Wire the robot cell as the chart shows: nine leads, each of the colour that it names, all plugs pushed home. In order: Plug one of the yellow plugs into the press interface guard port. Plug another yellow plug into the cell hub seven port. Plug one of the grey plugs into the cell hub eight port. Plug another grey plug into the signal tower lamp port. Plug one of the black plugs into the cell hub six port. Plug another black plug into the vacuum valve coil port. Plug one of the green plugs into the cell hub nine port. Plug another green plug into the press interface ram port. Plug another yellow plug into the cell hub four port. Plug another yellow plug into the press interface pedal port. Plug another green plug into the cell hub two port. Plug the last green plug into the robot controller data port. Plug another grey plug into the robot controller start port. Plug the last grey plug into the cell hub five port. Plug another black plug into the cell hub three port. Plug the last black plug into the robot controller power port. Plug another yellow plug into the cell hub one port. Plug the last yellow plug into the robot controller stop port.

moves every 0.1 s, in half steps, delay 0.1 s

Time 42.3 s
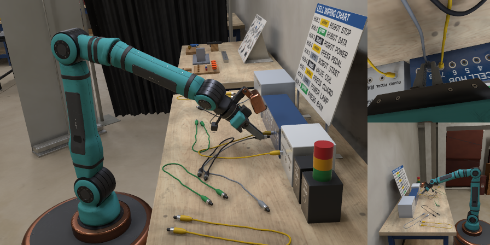C522 R556639553571570499501500600013

R504496500500500498500
R500496500
hold
hold
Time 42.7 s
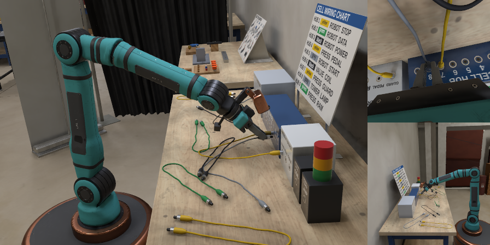C522 R558639553572570500501500600013

R498498502
R498498500
R500496496
R502496492
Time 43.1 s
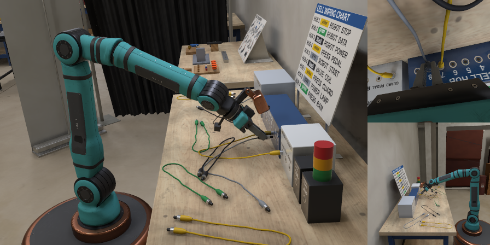C522 R558639553572570500501500600013

R502496492
hold
hold
hold
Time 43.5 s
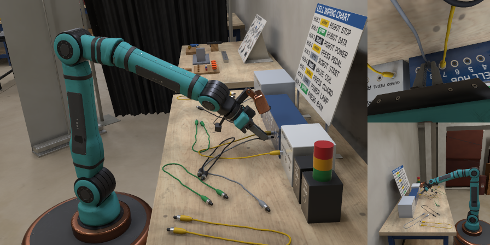C522 R558639552572570500500500600013

hold
hold
R502498502
R506498500
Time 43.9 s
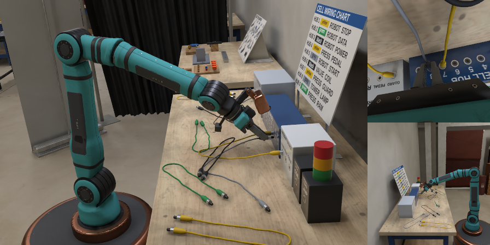C522 R558639552572570500501500600013

R510498500
R510498500
R510498500
R510498498
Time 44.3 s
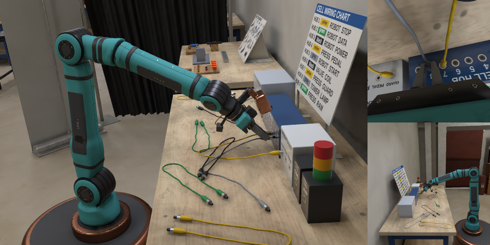C522 R560639552571570500500500600013

R512498498
R514500498
R516498498500502496500
R518498498
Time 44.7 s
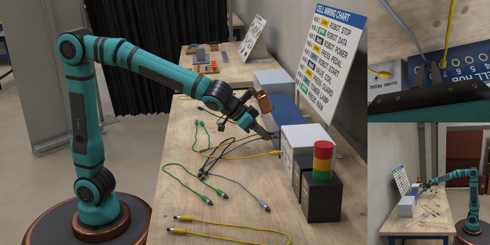C522 R561639552571570500500500600013

hold
hold
hold
hold
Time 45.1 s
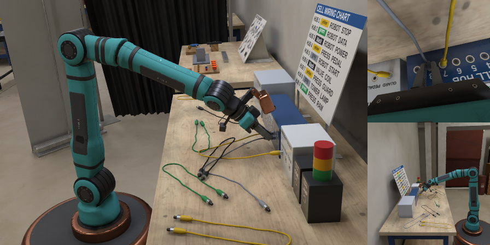C522 R562639552572570500500499600013

hold
hold
R506498498
R502498498498500498500
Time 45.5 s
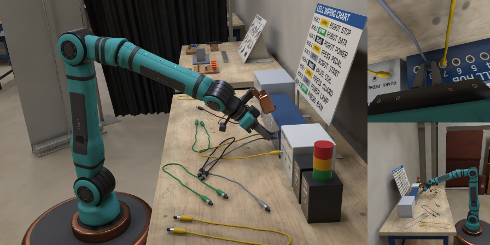C522 R562639552572570500500499600013

R498496498
R494496500498500500500
hold
hold
hold
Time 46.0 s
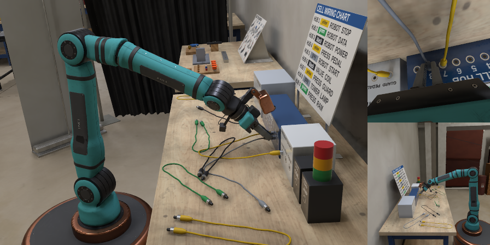C522 R562639552572570500500500600013

hold
hold
hold
hold
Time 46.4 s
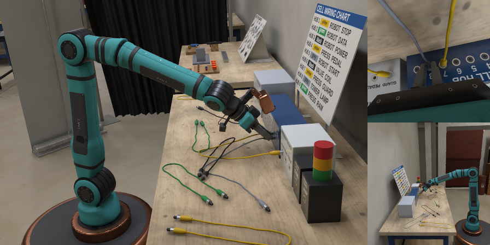C522 R562639552572570500500500600013

hold
hold
hold
R494496500500502500514
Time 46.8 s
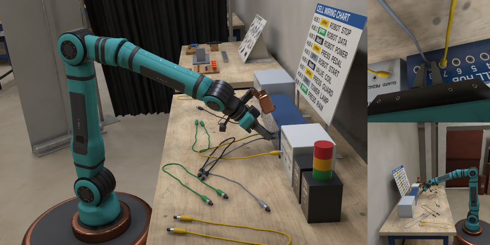C522 R562639552572570500500500600013

R494496500500502500509
hold
hold
hold
R492486502
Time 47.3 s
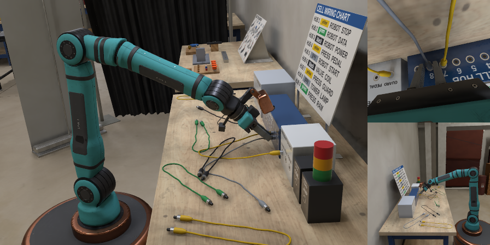C522 R562639551572570499501500600022

R480468502
R464450486500506500500
R449440461500518500500
R445444435500530502500
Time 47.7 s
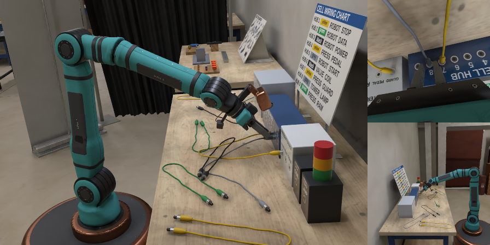C522 R559635551572570499502500600022

R446452416500538502500
R453462406500542502500
R455466402500544500500
R454470399498546500500
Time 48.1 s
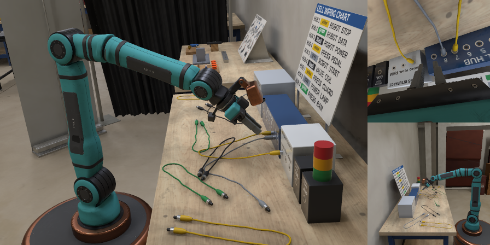C522 R551627539570570486520499598022

R454470401498546501500
R459472400499548503500
R468476399498546501500
R477484397498546501500
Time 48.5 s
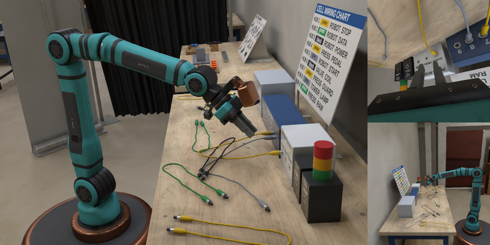C522 R543622522563571469545499589022

R485490397498546501500
R492494396500548500500
R495498397500548500500
R495500399499546501500
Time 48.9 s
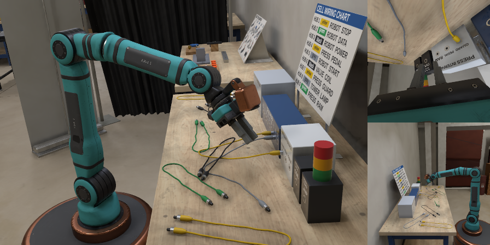C522 R541620505553571453567499574022

R494498405497546500500
R492496407497546500500
R492492407497546500500
R492502412497542501500
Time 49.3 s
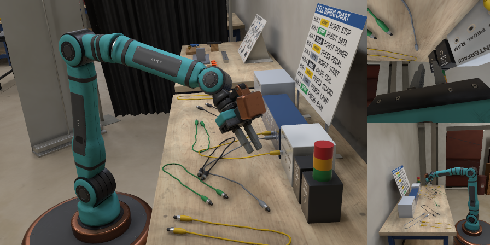C522 R540620490541571443582499557022

R493520421497536501500
R495536445500526500500
R497544466500516500500
R497534486
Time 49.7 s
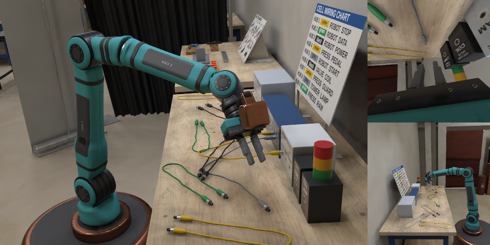C522 R539623475525571434594500535022

R498520495
hold
hold
hold
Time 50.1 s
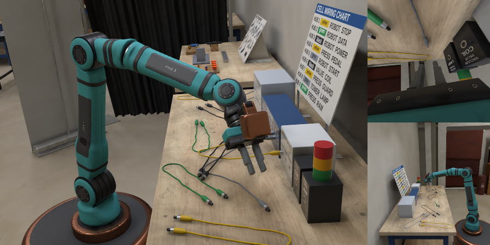C522 R539628472523571433595500532022

R499498502500500500506
R501508498
R504520495
R506538489500498500500
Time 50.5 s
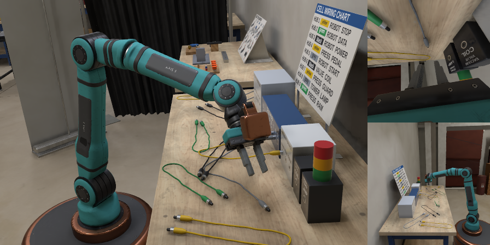C522 R539628472523571433595500532028

R506552487
R508560484498496499500
R508564484
R508564484
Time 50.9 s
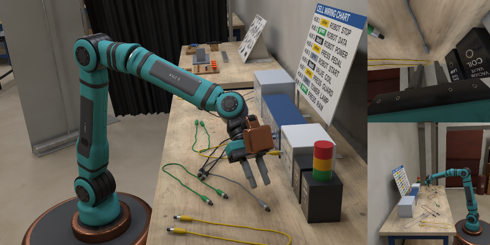C522 R540638469524571433594500533028

R505564487500498500500
R503552491
R501534496
R498516499
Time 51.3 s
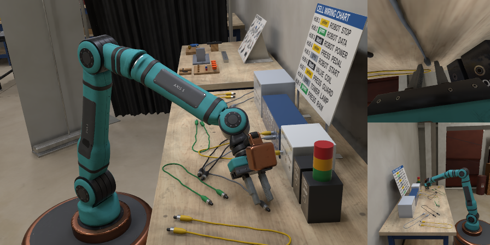C522 R542648467524571434594500534028

hold
hold
hold
hold
R499496504500500500472
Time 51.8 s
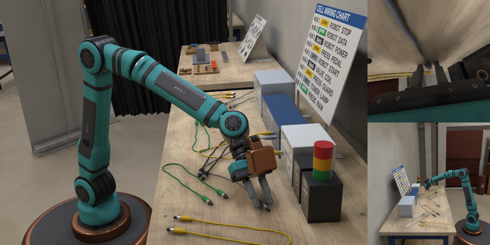C522 R542650467524571434594500534028

hold
hold
hold
hold
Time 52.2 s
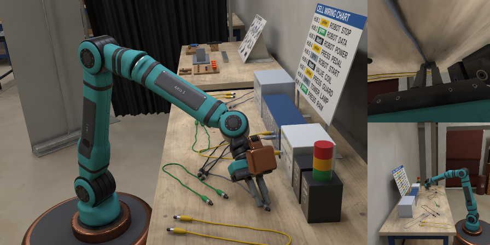C522 R542650467524571434594500534013

hold
hold
hold
hold
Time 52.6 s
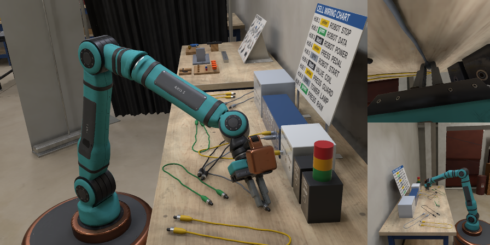C522 R542650467524571434594500534013

hold
hold
hold
R499480504
R500460506500498500500
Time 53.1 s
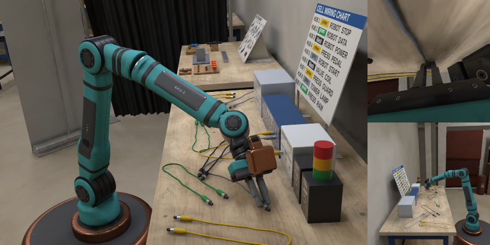C522 R542650467524571434594500534013

R503446503498488499500
R507446498498476499500
R510462491500466500500
R512476488501460498500
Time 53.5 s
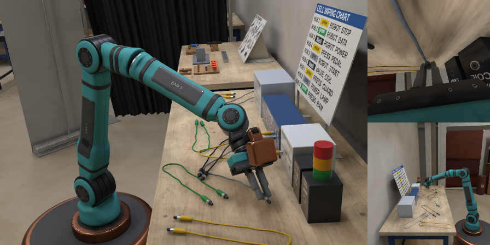C522 R542644467527571434593500538013

R511488487501458498500
R510492487500458500500
R508492488498456499500
R508494489498456499500
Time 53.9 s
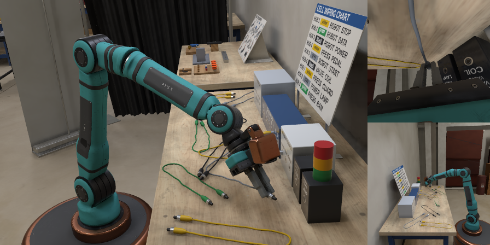C522 R544641465542571444580500560013

R508494488498456499500
R507494487500456500500
R509494486500456500500
R510492487502456499500
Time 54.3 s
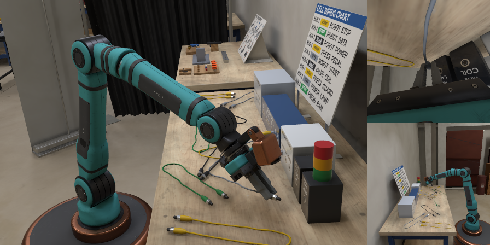C522 R546640463555571456563500578013

R511490487500456497500
R510490489499456498500
R510492488499456498500
R508494488499456498500
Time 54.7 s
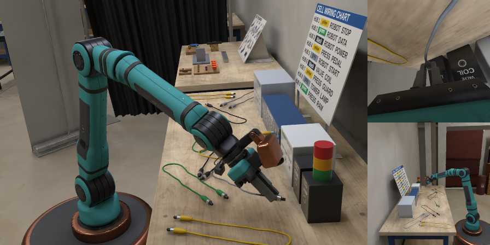C522 R548640460564571471541500591013

R508494488499456498500
R509492489499456498500
R519494491500460500500
R528496495500468500500
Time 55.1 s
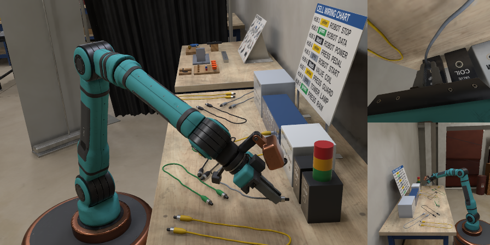C522 R549639458570570488517500599013

R534498496500480500500
R534498498
R524498499
hold
